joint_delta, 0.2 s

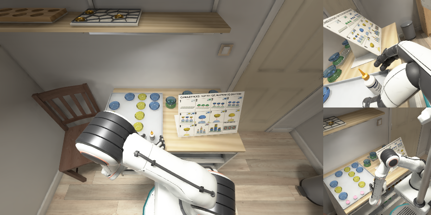R joints -72 49 120 -81 89 -142, 399 218 60, 88 -16 -46, -18 -98 -1, 91, tips 21 10 177, 34 123 178, 9 123 178, -14 57 94, -31 56 84. Torso joints 586. Base. Head 0 50. Camera 17 159 828, 64 0 -77, 0 -100 0

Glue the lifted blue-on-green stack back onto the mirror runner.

R473474513523516491506t500497500i500503500m500503500r500501499l500500500 B500500500
